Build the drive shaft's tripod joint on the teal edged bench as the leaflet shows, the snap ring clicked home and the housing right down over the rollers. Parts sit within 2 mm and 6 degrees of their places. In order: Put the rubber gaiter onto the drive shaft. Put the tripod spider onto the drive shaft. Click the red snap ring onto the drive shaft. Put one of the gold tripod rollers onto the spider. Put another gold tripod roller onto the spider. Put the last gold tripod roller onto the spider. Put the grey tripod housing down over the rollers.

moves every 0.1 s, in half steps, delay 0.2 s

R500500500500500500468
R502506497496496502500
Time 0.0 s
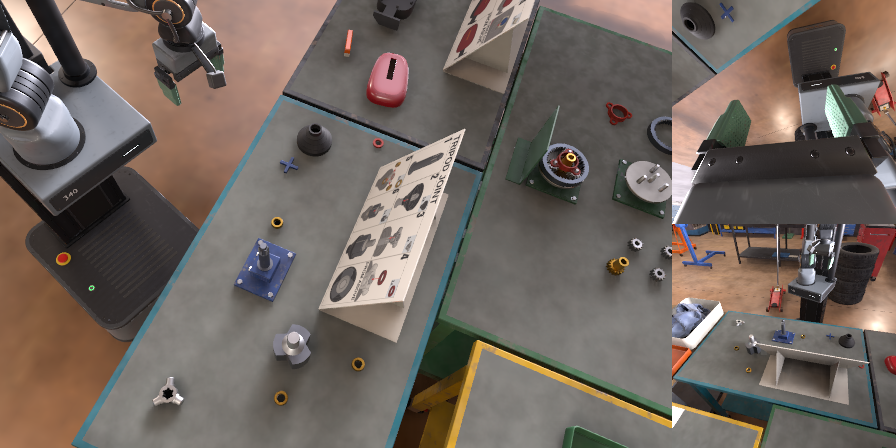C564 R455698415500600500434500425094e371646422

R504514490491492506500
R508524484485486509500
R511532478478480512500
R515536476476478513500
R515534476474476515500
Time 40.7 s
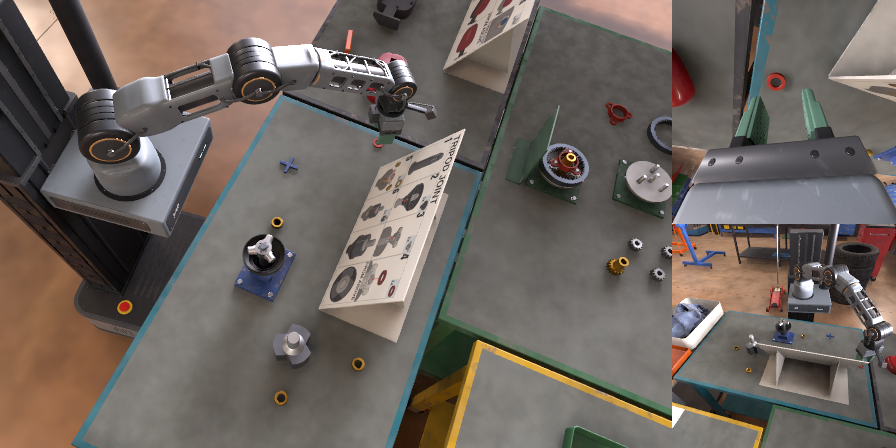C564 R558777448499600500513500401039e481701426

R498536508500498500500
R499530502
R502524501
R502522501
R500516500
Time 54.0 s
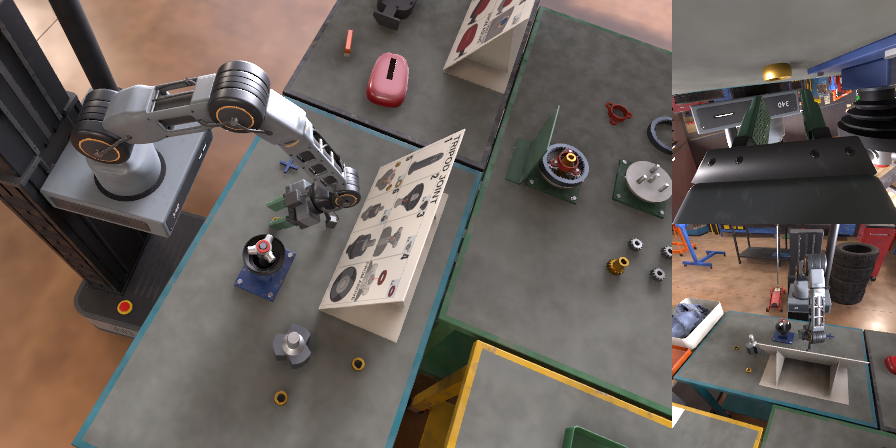C564 R490781387418557488514500401038e478687399

R500516500
R500512500
R500508500
R500506500
R500504500
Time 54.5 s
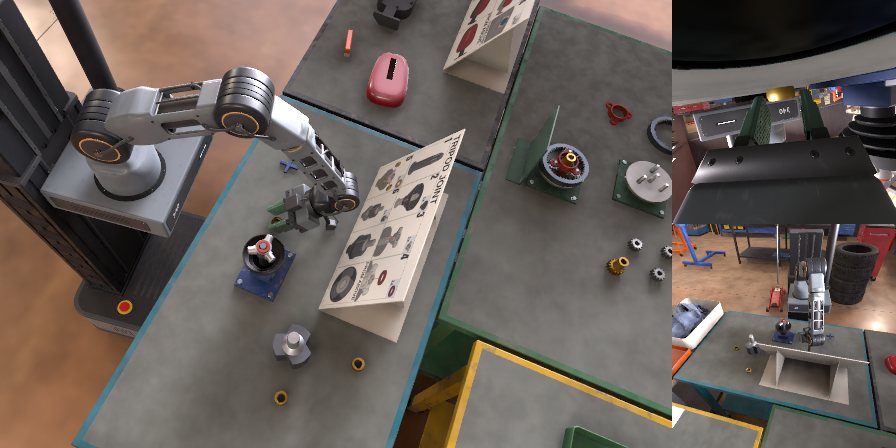C564 R490786388418557488514500401038e480691398

hold
hold
hold
hold
R500500500500500500462
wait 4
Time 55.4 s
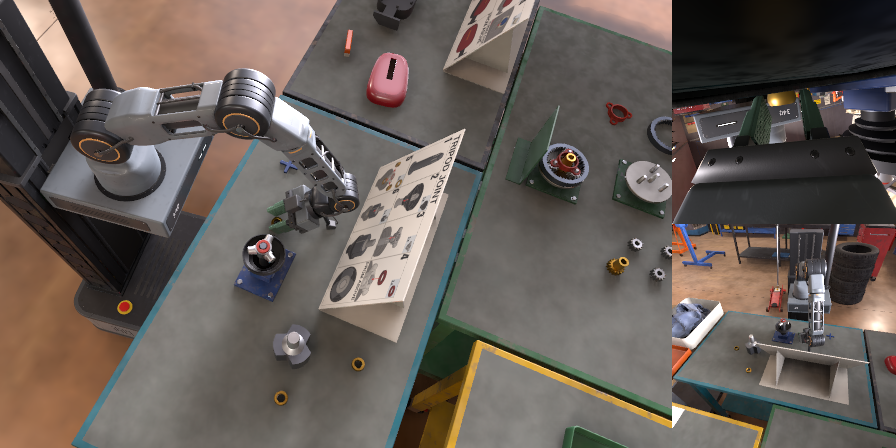C564 R490787388418557488514500401038e480691398

hold
hold
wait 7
R500490500
R500480500
R498468499499500497500
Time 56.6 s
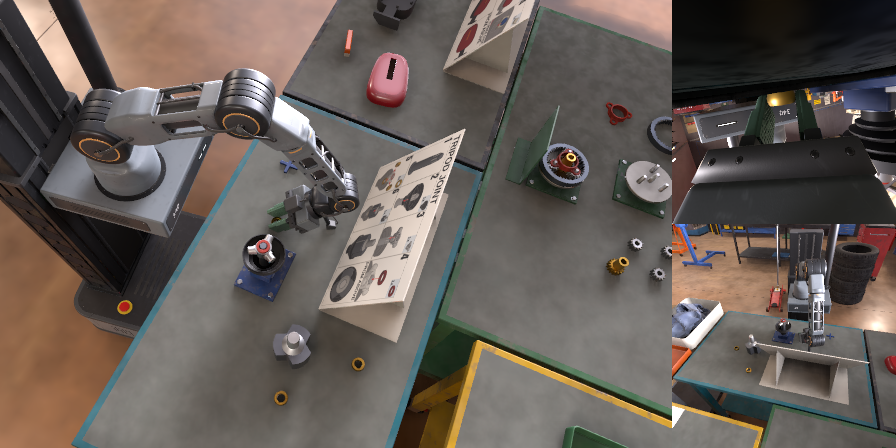C564 R490787388418557488514500401029e480691398

R498456499501500494500
R495446492503500488500
R493442489503500480500
R491444485504500474500
R489448484503500472500
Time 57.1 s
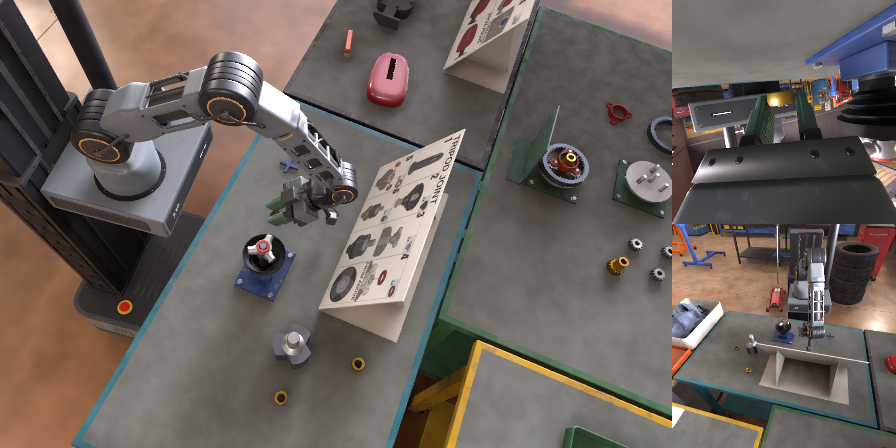C564 R489776386423563489515500401029e475682398

R485454482503500472500
R484458481503500472500
R486462480505500473500
R488466478505500473500
R486472477503500472500
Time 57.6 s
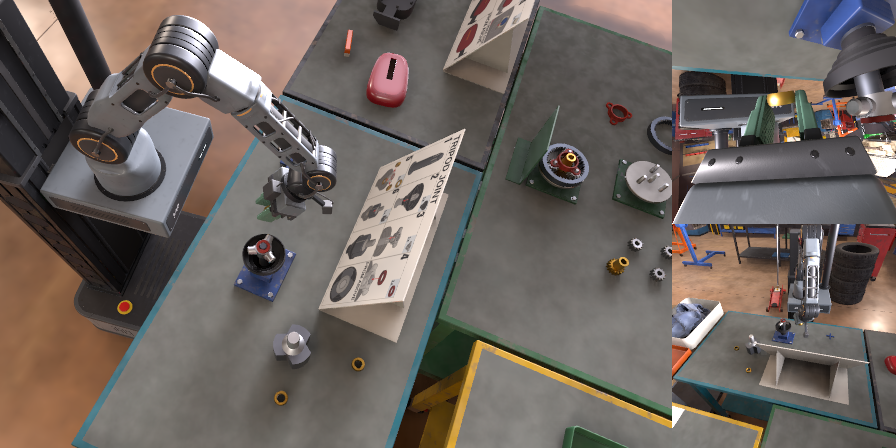C564 R485762382443582492515500401029e457663397

R485474479503500472500
R488478478503500472500
R488480478503500472500
R488482478503500472500
R489484479504500470500
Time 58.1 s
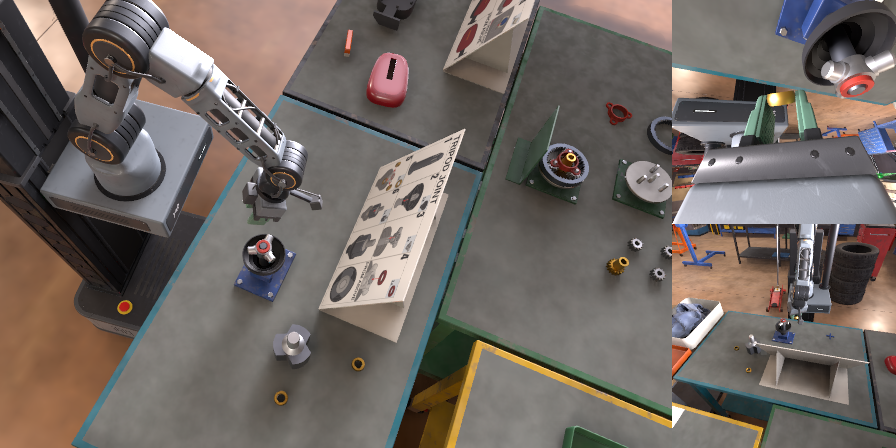C564 R481755375468595495515500401029e439652396

R489486479506500471500
R489490479505500473500
R489492479503500472500
R490494478503500472500
R490494478503500472500
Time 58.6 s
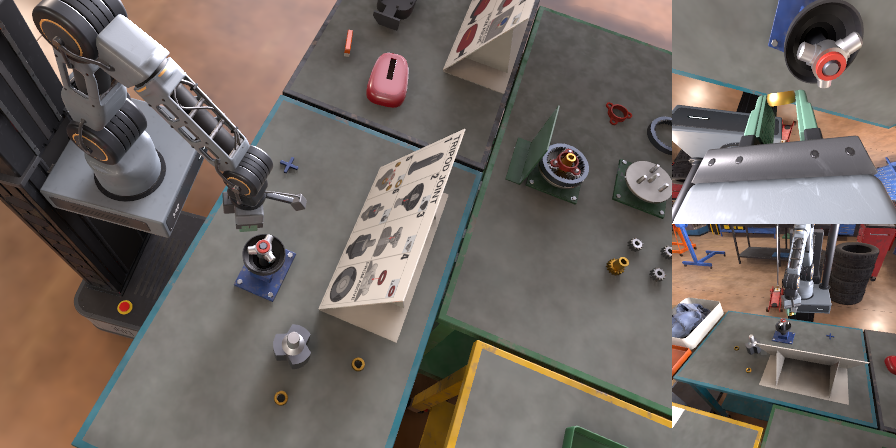C564 R478752370495600500515500401029e424647398

R491496480503500472500
R491498480504500470500
R493500481506500471500
R493504481505500473500
R491508480503500472500
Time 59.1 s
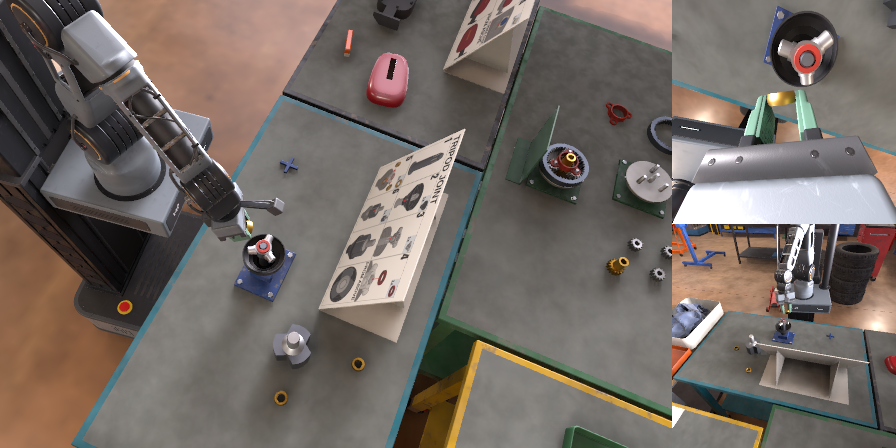C564 R476751364524597504515500401029e415646401

R492512479503500472500
R495516478503500472500
R495524481504500474500
R496528483502500478500
R497530486
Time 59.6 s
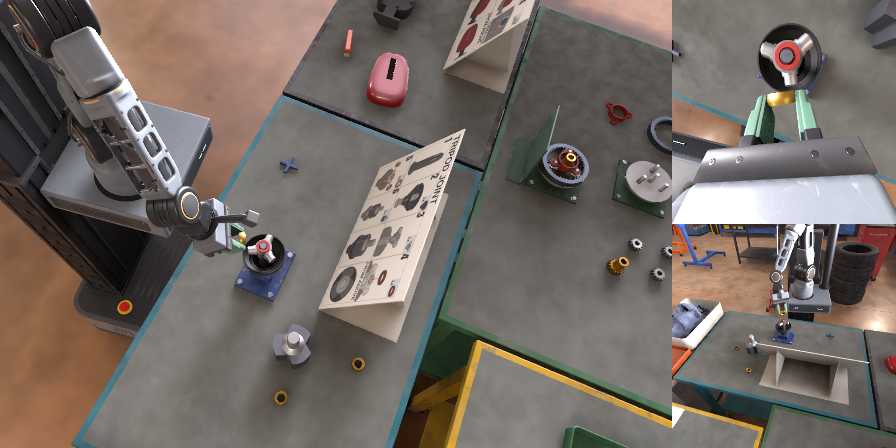C564 R474755358549587508514501401029e415646398

R498530492499498494500
R499526497
R500518500
R502508501
hold
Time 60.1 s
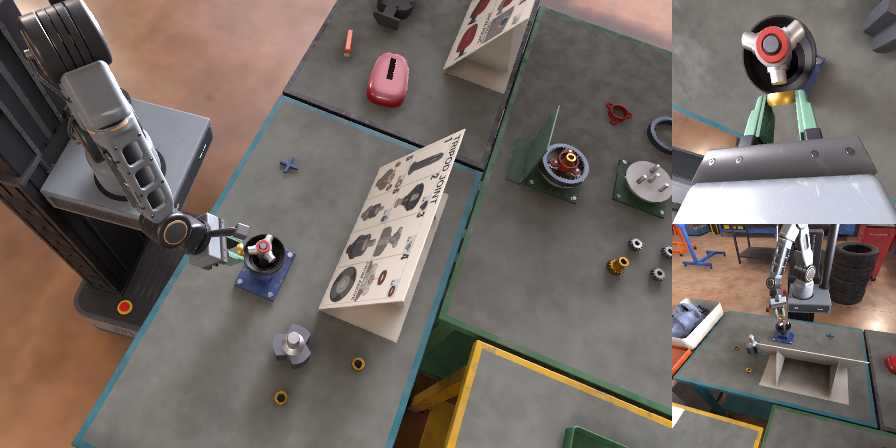C564 R473763356556582508515500401029e421648388

R500500500
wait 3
R502502501
R504504500
R506504501
R506500501
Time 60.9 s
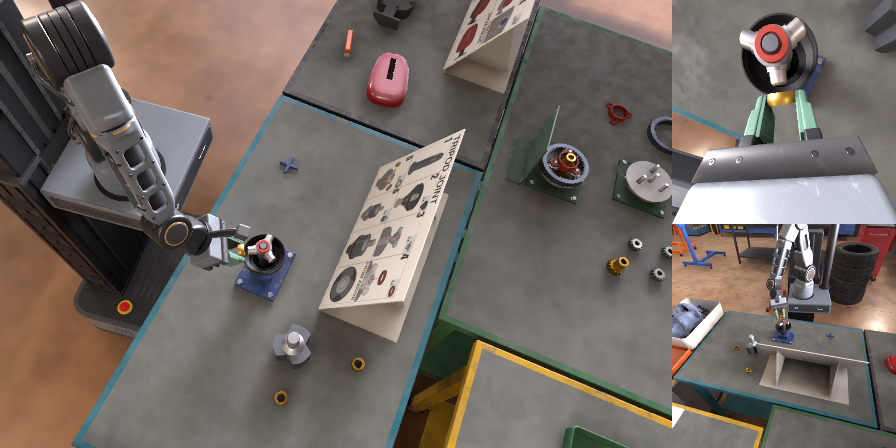C564 R474764356556582508515500401029e422649387

R506500499
R506500499
hold
R502498501
R503498502
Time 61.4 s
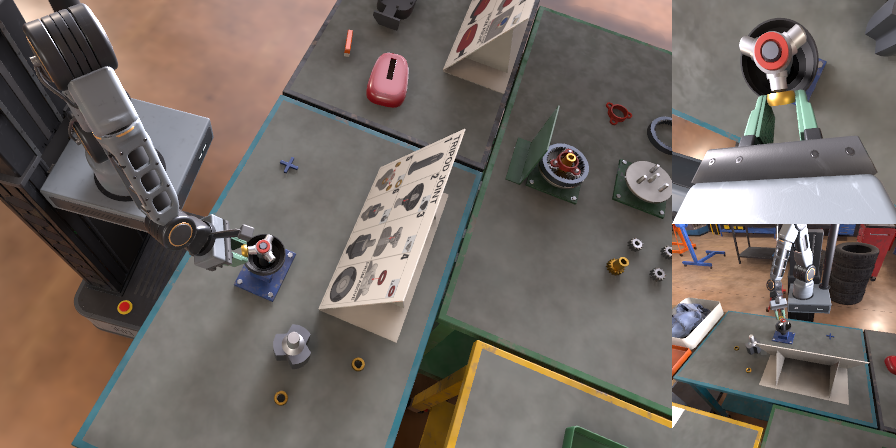C564 R475764356556582508515500401029e423649386

hold
R503500502
R503500502
R506500501
R506500501
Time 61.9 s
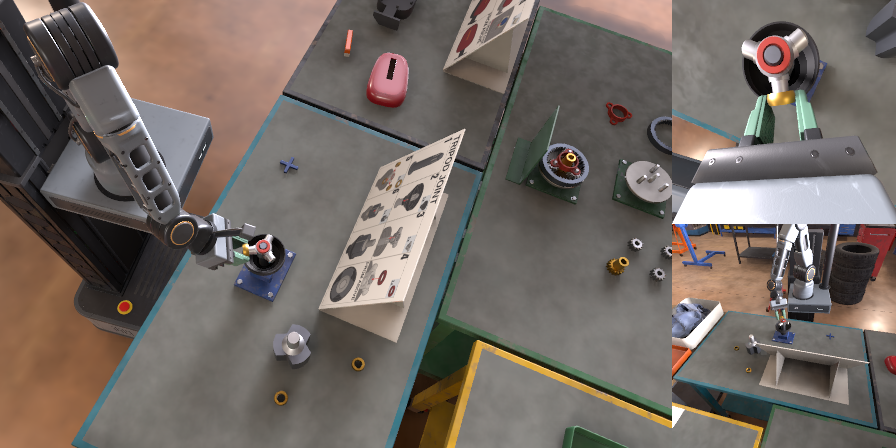C564 R476764356556582508515500401029e423649386

R506500501
R504500500
R504502500
R504502500
R504502500
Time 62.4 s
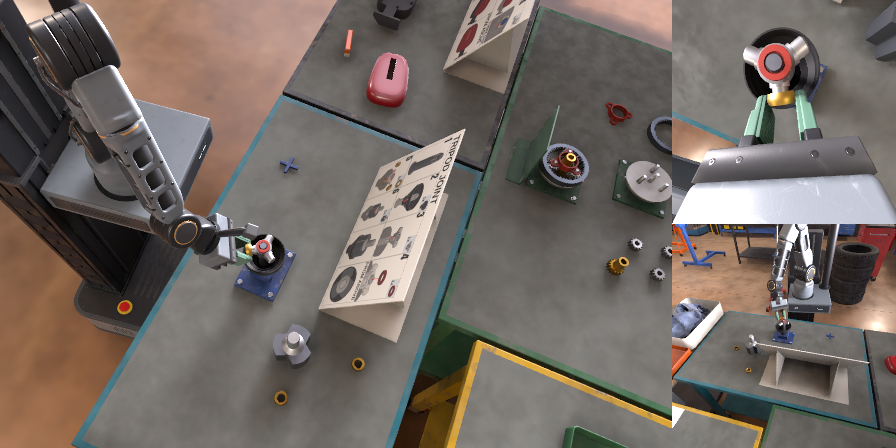C564 R478764356556582508515500401029e424649386

R504502500
R503500502
R503500502
hold
R502502501
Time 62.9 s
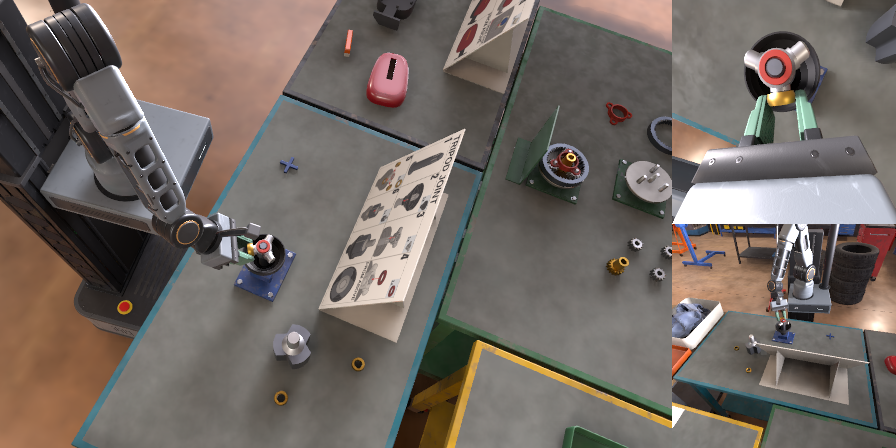C564 R478764357556582508515500401029e424649386

hold
hold
R502500501
R502498501502500501515
R502498501500500500511
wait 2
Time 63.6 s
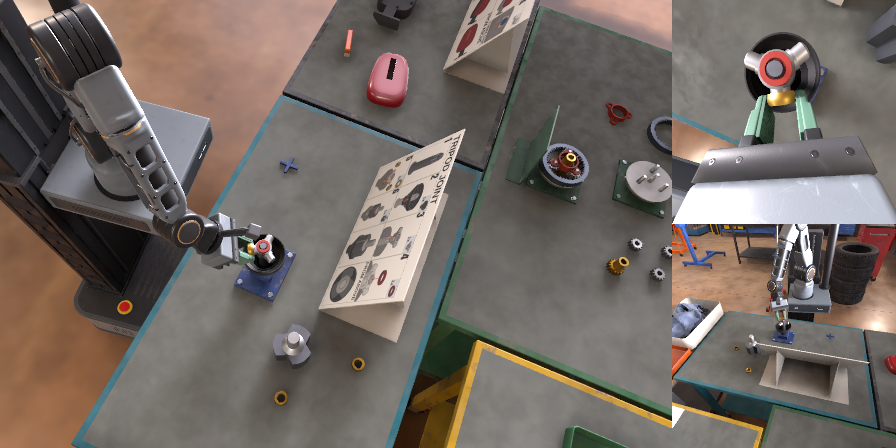C564 R479764357556583509515500401029e424649386

hold
hold
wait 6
R496494500
R494486499
R491476499
